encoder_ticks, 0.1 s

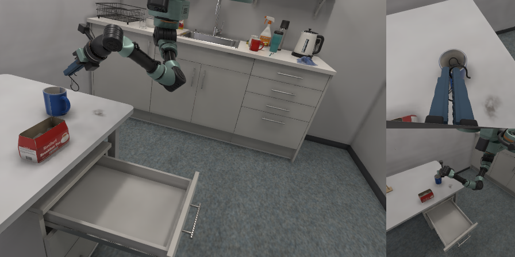R joints -33 65 52 91 -102 -92 -122, 489 -199 450, -14 -75 -64, -94 31 -16, 5. Torso joints 431. Camera 1229 365 763, -87 -11 -48, -22 96 17
1678,2789,2644,3078,889,997,664,5,431

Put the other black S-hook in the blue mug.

1687,2783,2640,3076,885,1006,664,0,431
